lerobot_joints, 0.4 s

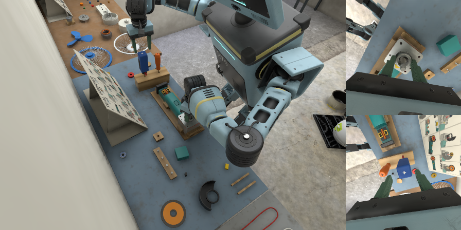R joints 123 51 -79 112 101 -104 -30, 453 -244 256, 0 0 -100, 100 4 0, 62. L joints 113 35 -97 130 -97 84 38, 351 111 94, 0 0 -100, 84 54 0, 41. Torso joints 417. Base. Camera 660 586 861, -25 -54 -81, -92 39 3
{"right_j1.pos": 122.6, "right_j2.pos": 51.2, "right_j3.pos": -78.5, "right_j4.pos": 111.6, "right_j5.pos": 101.0, "right_j6.pos": -103.9, "right_j7.pos": -29.9, "right_grip.pos": 56, "left_j1.pos": 113.5, "left_j2.pos": 35.0, "left_j3.pos": -97.5, "left_j4.pos": 129.8, "left_j5.pos": -96.7, "left_j6.pos": 84.2, "left_j7.pos": 37.9, "left_grip.pos": 37, "t1.pos": 417.1, "forward.pos": 0.0, "left.pos": 0.0, "turn_left.pos": 0.0}

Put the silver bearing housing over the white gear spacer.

{"right_j1.pos": 122.6, "right_j2.pos": 51.2, "right_j3.pos": -78.5, "right_j4.pos": 111.5, "right_j5.pos": 101.0, "right_j6.pos": -103.9, "right_j7.pos": -29.9, "right_grip.pos": 56, "left_j1.pos": 113.1, "left_j2.pos": 35.0, "left_j3.pos": -97.7, "left_j4.pos": 129.5, "left_j5.pos": -97.2, "left_j6.pos": 84.0, "left_j7.pos": 37.6, "left_grip.pos": 28, "t1.pos": 417.1, "forward.pos": 0.0, "left.pos": 0.0, "turn_left.pos": 0.0}
